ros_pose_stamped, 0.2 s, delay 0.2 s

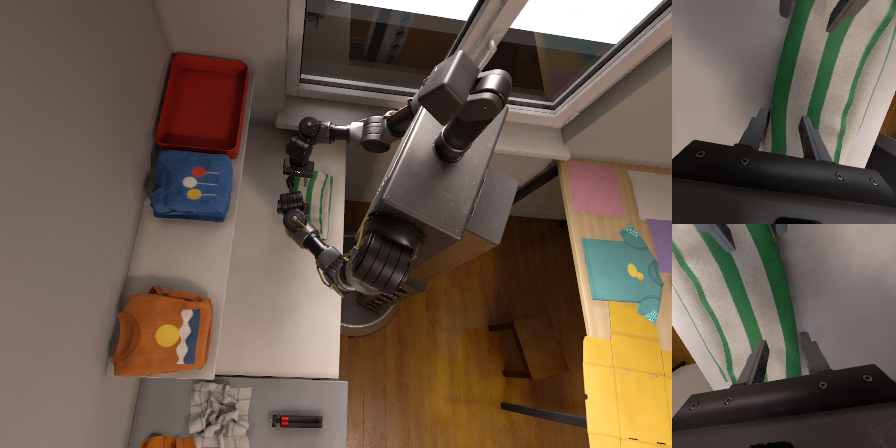R 410 -106 50, -9 10 -99, 94 33 -5, 44. L 365 13 50, 3 -24 -97, -93 -36 6, 44. Base. Camera 172 513 1434, 2 -36 -93, -89 -42 14
right_pose: {position: {x: 0.4096, y: -0.1058, z: 0.0502}, orientation: {x: -0.579, y: -0.813, z: -0.013, w: 0.064}}
right_gripper: {position: 0.0441}
left_pose: {position: {x: 0.3651, y: 0.0132, z: 0.0499}, orientation: {x: 0.821, y: -0.558, z: 0.081, w: 0.088}}
left_gripper: {position: 0.0439}
base: {forward: 0.0000, left: 0.0000, turn_left: 0.000}

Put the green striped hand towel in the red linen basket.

right_pose: {position: {x: 0.4102, y: -0.1058, z: 0.0373}, orientation: {x: -0.579, y: -0.812, z: -0.013, w: 0.064}}
left_pose: {position: {x: 0.3651, y: 0.0131, z: 0.0376}, orientation: {x: 0.822, y: -0.557, z: 0.082, w: 0.087}}
base: {forward: 0.0001, left: 0.0000, turn_left: 0.000}
